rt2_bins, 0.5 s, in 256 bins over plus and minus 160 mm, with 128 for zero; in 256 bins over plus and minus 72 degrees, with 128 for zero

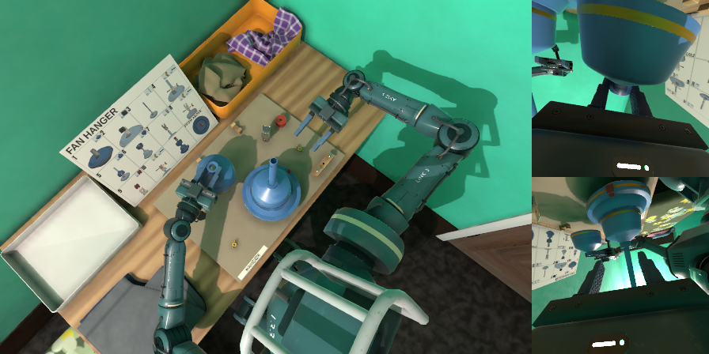R 317 -394 202, 14 90 -41, -99 16 0, 59. L 504 -171 158, 18 -98 -8, 98 18 1, 34. Base. Camera 192 -9 1059, 17 -25 -95, -81 -58 0

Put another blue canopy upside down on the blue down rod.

0 128 128 128 128 128 128 117 128 136 134 128 128 128 254 128 128 128
